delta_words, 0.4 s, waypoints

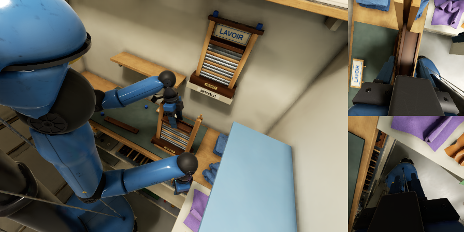R 121 714 272, 0 100 0, 21 0 -98, 26. L 102 573 538, 34 93 -17, -45 0 -89, 56. Base. Camera 1696, 11 70 70, 99 -15 0

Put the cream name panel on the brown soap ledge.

R right 0 L left 9 up 19 tipaway 1 B500500500
